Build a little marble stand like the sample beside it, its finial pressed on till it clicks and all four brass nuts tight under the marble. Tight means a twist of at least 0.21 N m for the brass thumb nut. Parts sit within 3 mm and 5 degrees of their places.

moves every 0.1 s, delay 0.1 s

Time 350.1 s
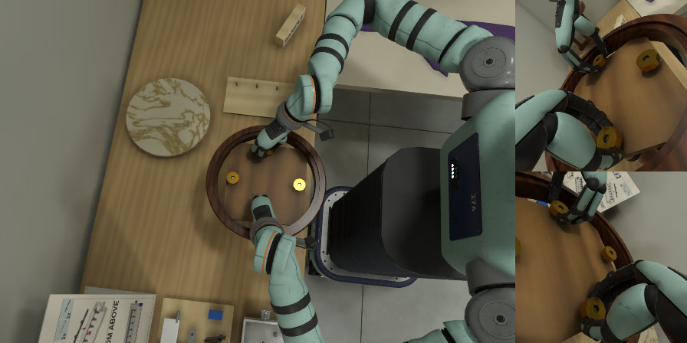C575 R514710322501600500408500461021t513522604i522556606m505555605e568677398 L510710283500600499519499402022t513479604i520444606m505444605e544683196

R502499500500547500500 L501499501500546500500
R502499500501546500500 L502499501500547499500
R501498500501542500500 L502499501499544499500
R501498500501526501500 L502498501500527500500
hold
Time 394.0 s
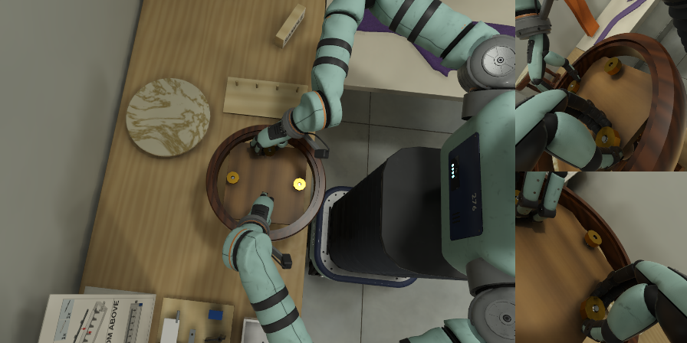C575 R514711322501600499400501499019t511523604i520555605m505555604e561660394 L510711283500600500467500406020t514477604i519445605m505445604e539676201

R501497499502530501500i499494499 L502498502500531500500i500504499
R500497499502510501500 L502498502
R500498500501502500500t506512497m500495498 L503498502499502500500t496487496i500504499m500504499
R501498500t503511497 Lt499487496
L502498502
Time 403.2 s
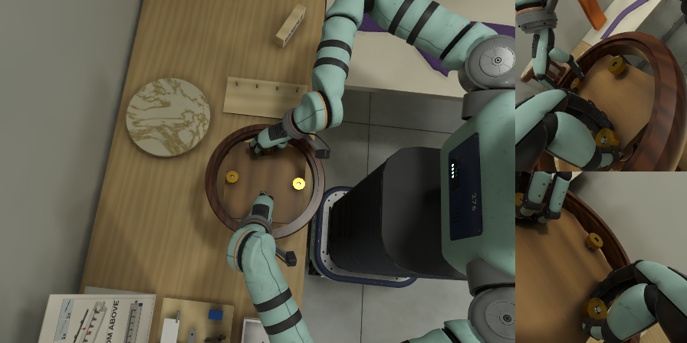C575 R514711322500600499400500491021t511523604i520556605m505558604e562664395 L510711283500600500485500401021t514478604i520446605m505443605e540674198

R501498501500521500500t506526490i498488497m499484495 Lt498493498i500502500m500504499
R501498502500522500500m499483494 Lt498492498m501505498
R501499502500522500500
R501499501500520500500t509527489 Lt498491498i499503499
R501498501500512500500 Lt498490497i499504499m500506498
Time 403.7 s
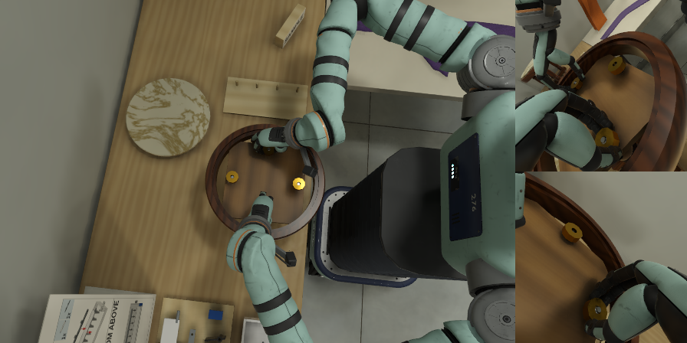C575 R514711322500600499405500531019t508524603i521554605m505557605e556660387 L510711283500600500485500401021t513478604i520445605m505443605e540674198

Rt512527489 Lt499489497m500507498
L501499501500500500500t499487497i499505499m500508498
Lt499486496i499506498m500509497
Rt509520494i498493498m500489496 Lt499489497i499504499m500506498
R501499501500499500500t503506499i499498499m500497499 L501499501500498500500t500497499i500501499m500502499
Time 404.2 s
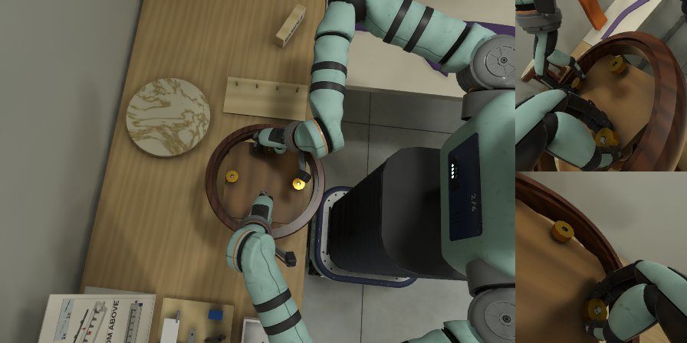C575 R514711322499600499408500540019t507524603i521554605m505557605e555658385 L510711283500600500485500401021t513477604i520446605m506443605e540674198

R501499501500495500500t500499500i500501500m500501500 L501499500500495500500t500501500i500499500m500499500
R501499501500486500500t500499500i500502500m500501500 L502499500500487500500t500501500i500498500m500498500
R501499501500476500500t500499500i500502500m500502500 L501499500500478500500t500502500i500498500m500498500
R502499500500463499500t500499500i500502500m500502500 L501499500500467500500t500503500i500497500m500498500e505497489
R502499500500454499500t501494500i500506500m500506500 L501498500499458500500t500505500i500494500m500495500
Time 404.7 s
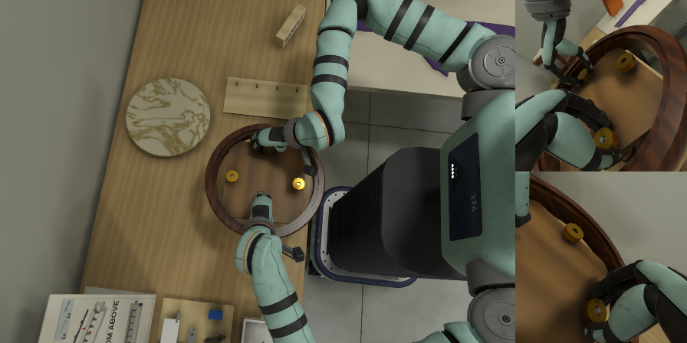C575 R514711322500600500402500520024t507521604i522556605m505559605e558661389 L510711283500600500505500400025t513479604i520443605m506440605e542673195

R501499501499450501500t503495500i499506500 L501498500500455500500i500494500m500496500
R500499501499449501500t504496500m500503500 L501499500500455500500m500499500
R500498500499449501500t504498500 L501498500500455500500t500502500e492497512
R500498499499450501500m501500500 L501498500500454501500
R499498499499450500500 L501499499500454501500
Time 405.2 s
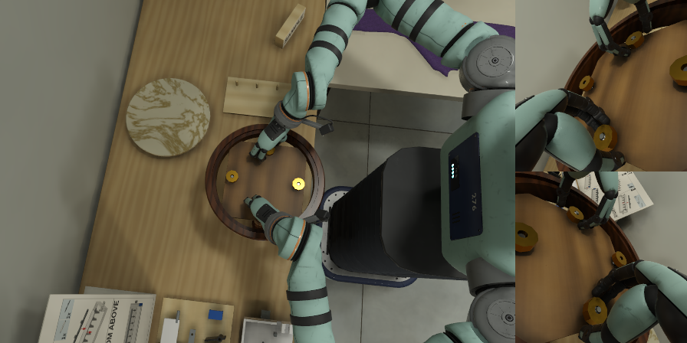C575 R514711322501600501425501434035t511516604i521562605m505564605e568666401 L510711283501600500578499437035t513484604i520437605m506436605e541670195

R500498499499450500500 L501498500500455500500
R501498499499450500500i499501501 L501498500499455500500
R501498499499455500500 L502498500499459501500
R501498498499473500500 L502498500499476501500
R501498498499491500500 L502498499499492500500
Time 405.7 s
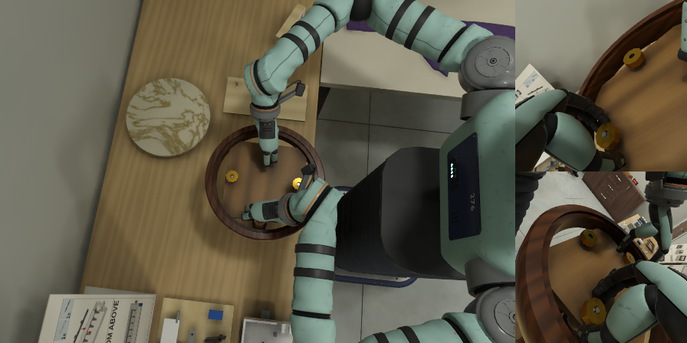C575 R514711322500600500509500400036t512515604i520564606m506563605e562671394 L510711283500600501598500517035t513484604i520437605m506437605e534661212

hold
hold
hold
hold
hold
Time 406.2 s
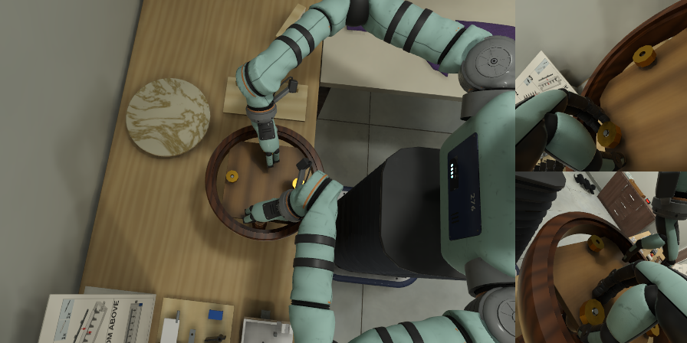C575 R514711321500600499516499401036t512515604i520564606m506563605e561671393 L510711283500600500597500524035t513484604i520437605m506437605e533659214

R500499500
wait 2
Ri500498499 Lt500499500
Rt501505500i500494499m500496500 Lt500494500i500506500m500506500
Ri500494500 Lt500490500i500511500m500510500
Rm500496500 Lt500493499i499503500m500503499
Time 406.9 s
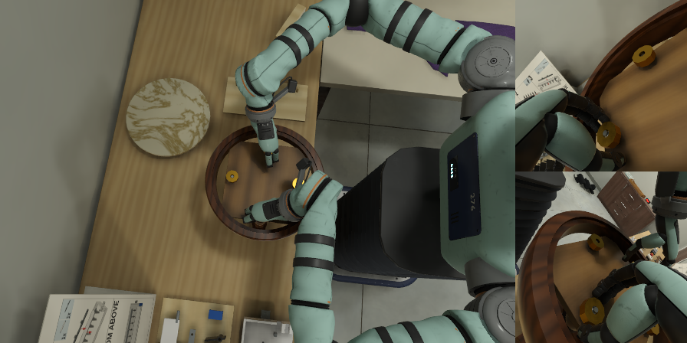C575 R514711322500600499516499401034t512516604i520561605m506563605e561671393 L510711283500600500597500524033t513483604i520437605m506438605e533659214

Rt500499500i500496500m500496500 Lt501486496i498506498m499505497
Rt500499500i500499500m500498500 Lt503477491i498510496m499509495
Rt501508499i500496499m500497499 Lt503477491i498512497m499511496
Rt502520495i499491497m499493497 L501498500t503480493i499513497m500512497
Rt503530490i498485495m499488495 Lt502485496i499511498m500509498
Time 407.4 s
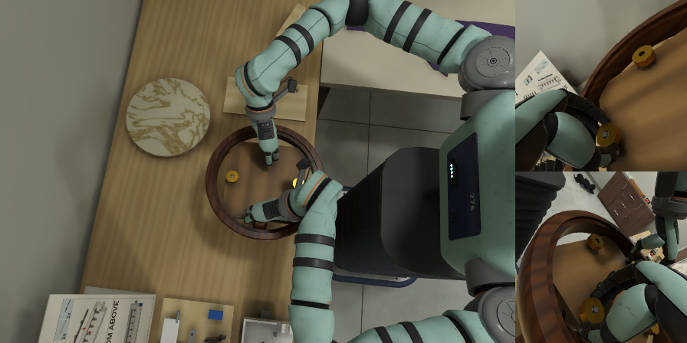C575 R514711322500600499516499401026t513518604i520557605m506557605e561671393 L510711283500600500597500524021t512475603i520441605m505442604e533660214

L501498500500505500500
Ri498485495m500491497 L501498500500512500500t503481493i498512497m500510496
L501498500500520500500t503478491i498513496m500511495
Rt503527489 L501498500500527500500t503476490i498515496m500512495
Rt502525491i498487496m500493498 L502498500500529500500
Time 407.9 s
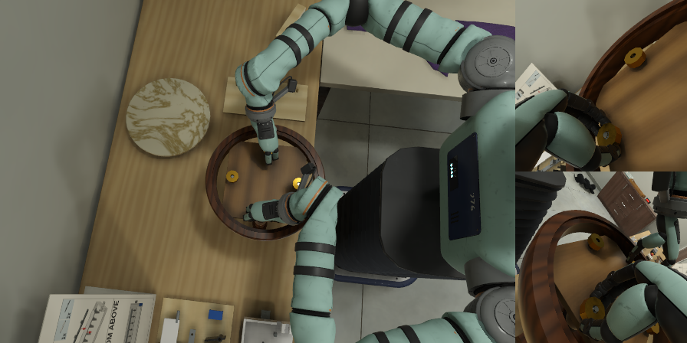C575 R514711322500600499516499401020t513521604i520555605m505553603e561671393 L510711283500600499600500507020t513475604i520441605m505444605e534663210

Rt501522493i498490497m500495498 L502498501501528500500
Rt501518495i498491498m500497499 L502498501501526500500i499515495
Rt501515496i499493498m500498499 L501498501500526500500
Rt500513497m500499500 L502498502500526500500
Rt500511497i499494498m501500500 L502498502501526500500t499476490m500509496
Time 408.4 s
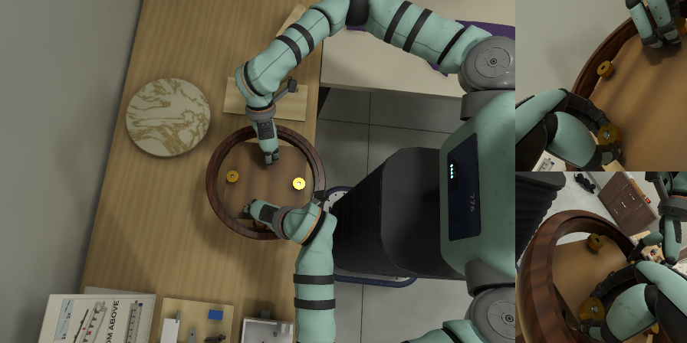C575 R514711322500600500516500401021t513520604i520555605m505553604e561671393 L510711282500600499590500457020t515475604i519441605m504445604e539669198

Rt500510498i499495499m500501500 L502498502501519500500
Rt500512497m500499500 Lt496475490m501508497
Rt501518495i499492498m500497499 L502498502
Rt502523493i498490497m500495498
Rt502525492i498488496m500494498 Lt497477490i499514496m500507497
